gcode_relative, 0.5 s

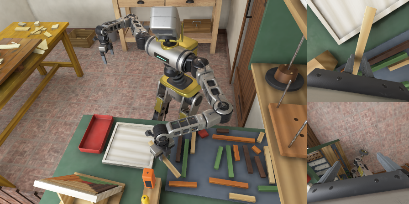R 199 -453 175, 0 0 -100, -87 -50 0, 110. L 470 340 78, 0 0 -100, -99 16 0, 21. Base. Camera 828 750 1049, -44 -53 -72, -71 70 -8

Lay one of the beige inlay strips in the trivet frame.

T2 G91 G1 X58.3 Y-68.9 Z-0.8 A0.0 B-0.1 C20.4 S12.2
